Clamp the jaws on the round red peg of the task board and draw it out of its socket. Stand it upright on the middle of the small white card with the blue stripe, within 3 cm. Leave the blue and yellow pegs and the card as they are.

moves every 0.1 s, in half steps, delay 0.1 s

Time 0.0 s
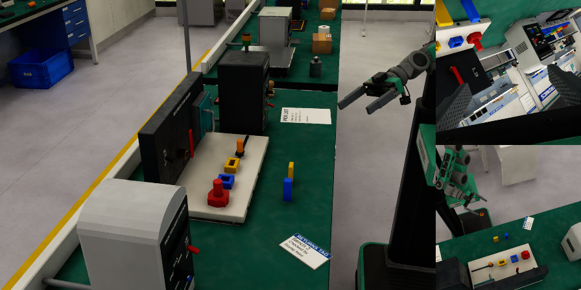C530 R595644556419529448545474415110e697574549

hold
R494502498506498502500
R483504495513496504500
R464508489531492509500
R442514483547488516496
R424520475565480521500
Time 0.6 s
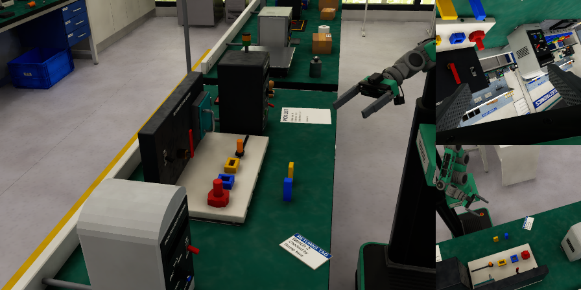C530 R590646554420533450550490414106e698574550

R412524474575476522494
R404524472581472524500
R402522471581468522494
R400522471581464522500
R402522471580462519493
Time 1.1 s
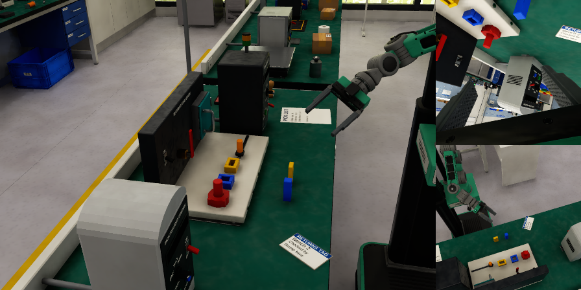C530 R566652547424549457565552444094e695574560

R404524472578460517500
R404524472577458516494
R402524471577454514500
R402524471574452511494
R402522471574448511500
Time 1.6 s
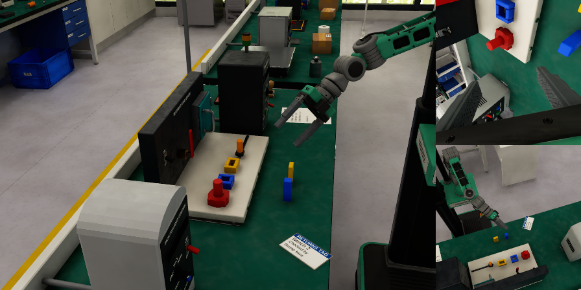C530 R541658539431565468563576517077e674575563

R402524473571446508494
R404526474569442506500
R406532472567440505496
R405540474566438503500
R411546476565438500500
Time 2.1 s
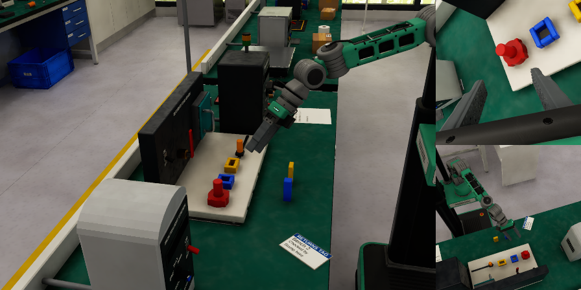C530 R516665532441578479532546583065e647585559

R420554481559440499500
R434558485552442499500
R452552492540454497500
R472536496525470499500
R485520500513484500500
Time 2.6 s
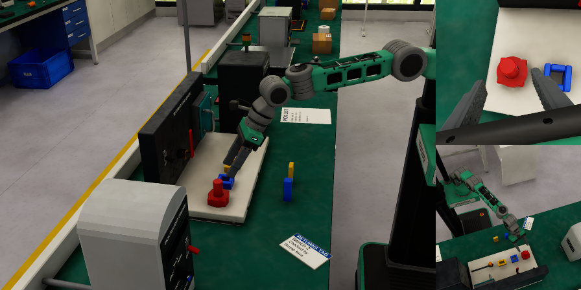C530 R499678527451586490487504599065e625606551

R496508501
hold
hold
R498500499502500501496
R494508500
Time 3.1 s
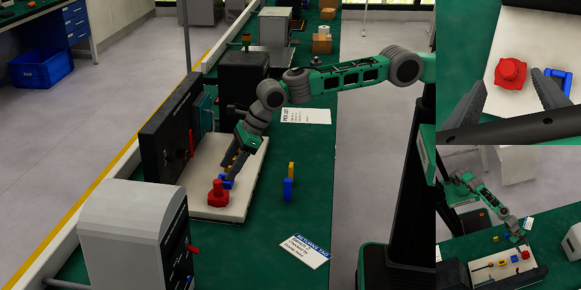C530 R498680527451587491482500598065e622609550

R490516499500500500491
R482532497
R474546495499500502487
R471554493
R470550495
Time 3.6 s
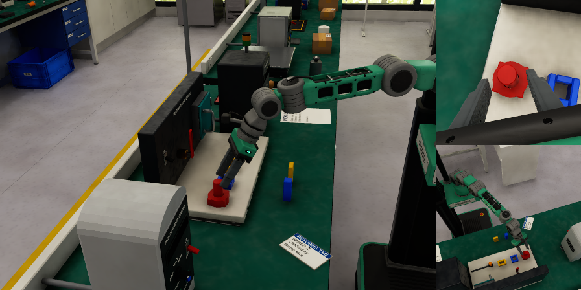C530 R494688526451587491482500598052e619616549

R478538498
R486524498
R492508498
hold
hold
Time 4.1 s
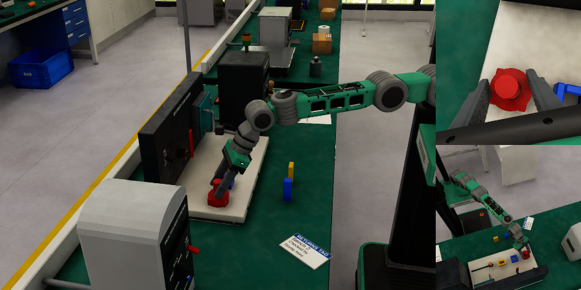C530 R490695526451587491482500598052e614628549

R500500500500500500460
R500500500500500500460
R500500500500500500460
R500498500500500500460
R500500500500500500460
hold
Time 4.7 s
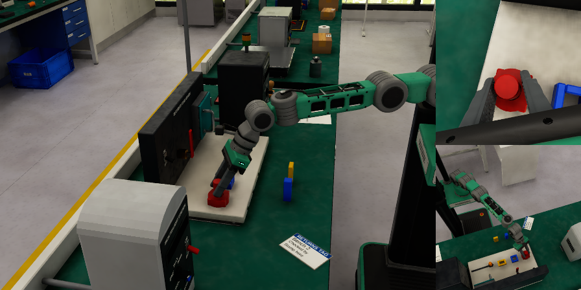C530 R490695526451587491482500598032e614628549

hold
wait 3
R500494500
R500486500
R500472500
R500462500
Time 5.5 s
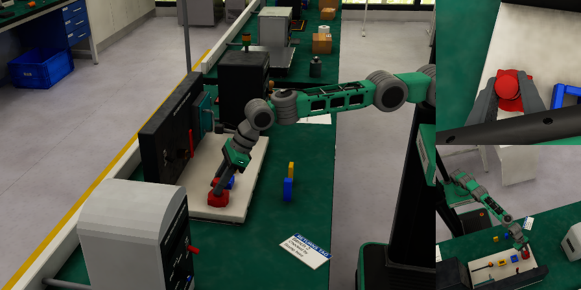C530 R489693526451587491482500598028e614627549

R500458500
R500458500
R502468501
R502478501
R500490500
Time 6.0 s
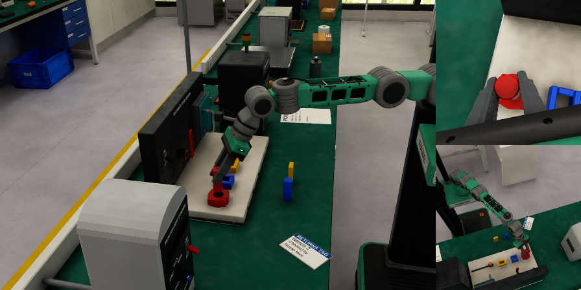C530 R490684526451586491482500598028e615624549

hold
hold
R509498492
R520500483500498500500
R539498466500496500500
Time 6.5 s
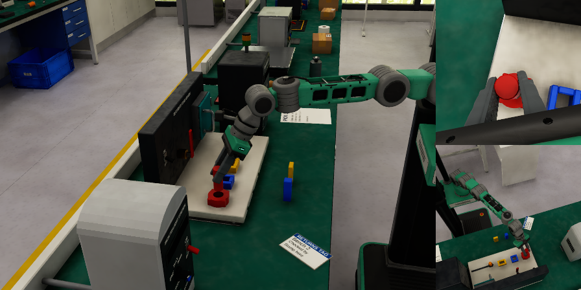C530 R490683525451586491482500598028e615623548

R558500452500492500500
R574500439500488500500
R586502429501486498500
R589502424501484498500
R589500424501484498500
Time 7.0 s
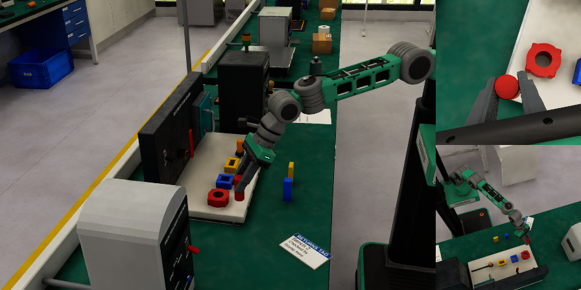C530 R508683510451586487473500596028e627606545

R587502425499482498500
R587502424499482498500
R589502426501482498500
R588502428501482498500
R586512427501484498500
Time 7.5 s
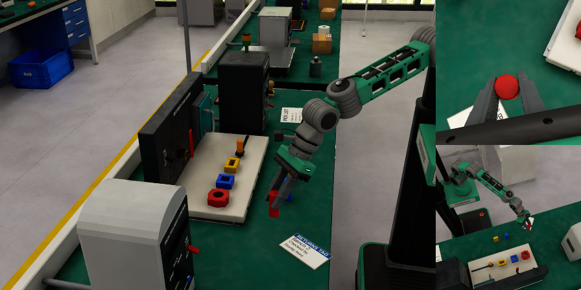C530 R531684491454586479458499591028e640594541

R581526432501486498500
R565550442500488500500
R545568459498490499500
R525568478
R511550491
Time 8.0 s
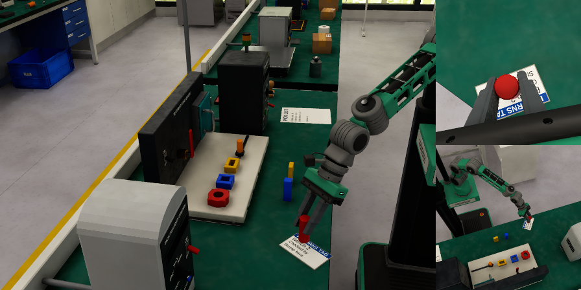C530 R548695476457587474448500586028e647592537

R502532499
R499524502
hold
R500502500
hold
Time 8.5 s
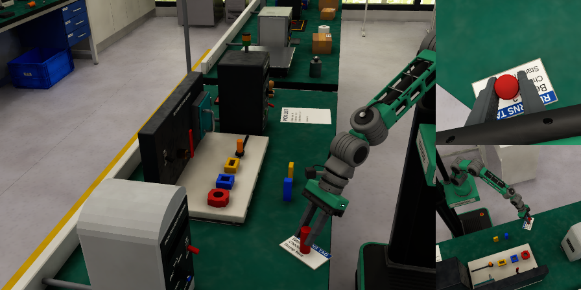C530 R548702476457586474448500586028e645595535

hold
R502502501500498500527
hold
hold
hold
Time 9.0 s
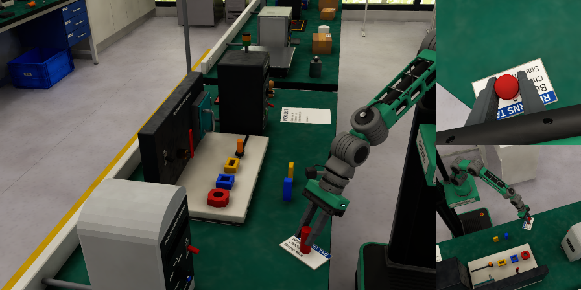C530 R548702476457586473447500585028e645595535

hold
hold
hold
R498498499
hold
hold
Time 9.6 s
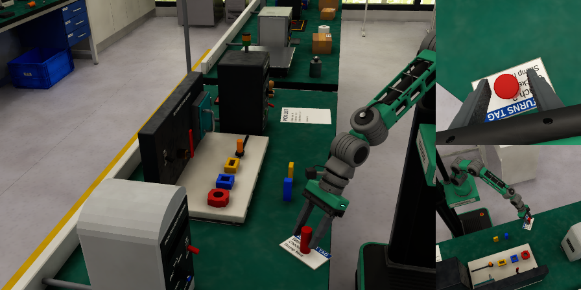C530 R548702476457586474447500585055e645595535

R500496500
R502488501
R505472504500500500508
R507456504
R510438507500500500518
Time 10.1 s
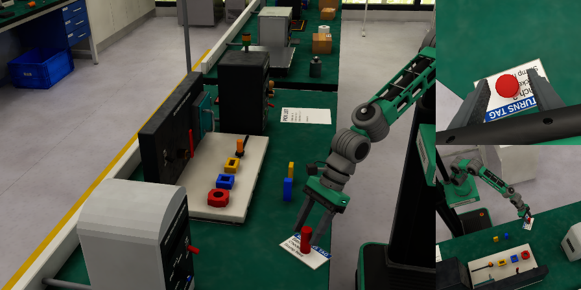C530 R549698476457586474447500585055e646593536

R512420508
R516410509501500498519
R516408509
R514416508501500498509
R512430508
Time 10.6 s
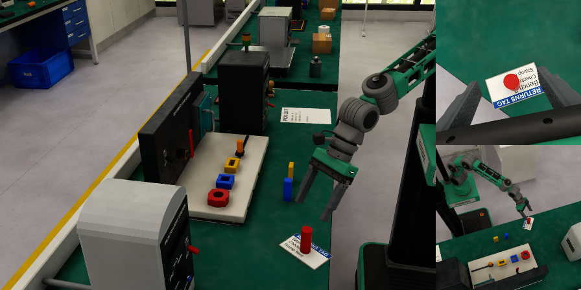C530 R552677478457586473448500585086e654584541

R509446505
R505466504
R504482501
Re508506502
hold
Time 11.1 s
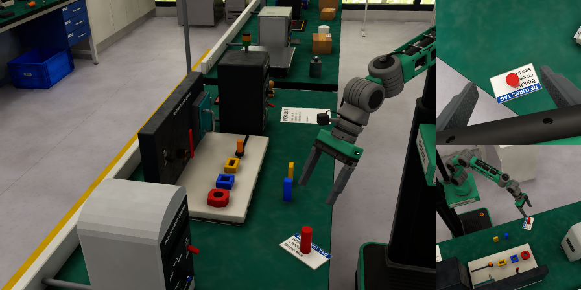C530 R554666479458587473448500585090e659580544

hold
hold
hold
hold
hold
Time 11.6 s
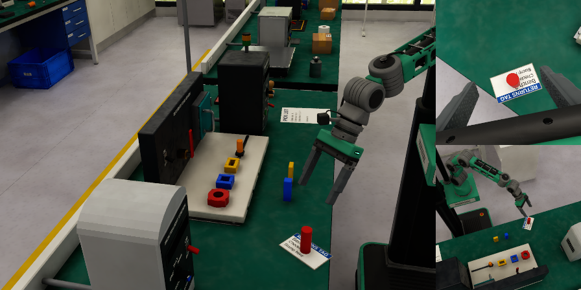C530 R554666479458587473448500585090e659581544

hold
hold
hold
hold
hold
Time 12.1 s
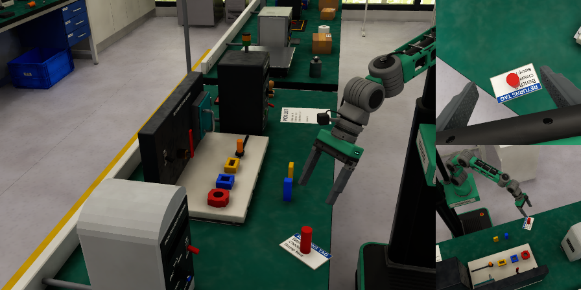C530 R554667479458587473448500585090e659581544

done
